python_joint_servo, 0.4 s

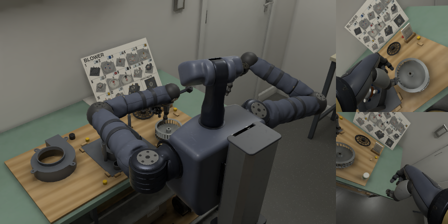R joints 121 105 -99 130 80 -79 28, 384 -430 212, 0 0 -100, 100 -6 0, 12, tips 15 27 124, 15 66 125, 6 44 74, -10 40 66, -22 39 59. L joints 90 -1 -92 95 53 -87 92, 485 -147 125, 0 -3 -100, -99 12 0, 14, tips 15 -26 124, 15 -68 126, 7 -43 74, -10 -40 66, -22 -40 59. Torso joints 631. Base. Camera -538 649 1050, 64 -52 -57, -62 -79 2
right.servo_j([2.111, 1.839, -1.730, 2.266, 1.390, -1.373, 0.496])
right.gripper.move(0.012)
right.move_thumb(0.015, 0.027, 0.124)
right.move_index(0.015, 0.066, 0.125)
right.move_middle(0.006, 0.044, 0.074)
right.move_ring(-0.010, 0.040, 0.066)
right.move_little(-0.022, 0.039, 0.059)
left.servo_j([1.568, -0.026, -1.604, 1.658, 0.920, -1.518, 1.601])
left.gripper.move(0.014)
left.move_thumb(0.015, -0.026, 0.124)
left.move_index(0.015, -0.068, 0.126)
left.move_middle(0.007, -0.043, 0.074)
left.move_ring(-0.010, -0.040, 0.066)
left.move_little(-0.022, -0.040, 0.059)
torso.move(0.631)
base.move(0.000, 0.000, 0.000)

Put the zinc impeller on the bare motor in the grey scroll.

right.servo_j([2.114, 1.935, -1.791, 2.233, 1.446, -1.289, 0.246])
right.move_thumb(0.015, 0.028, 0.124)
right.move_little(-0.021, 0.039, 0.059)
left.servo_j([1.475, -0.135, -1.622, 1.545, 0.832, -1.492, 1.540])
left.gripper.move(0.015)
left.move_ring(-0.010, -0.040, 0.065)
left.move_little(-0.021, -0.039, 0.060)
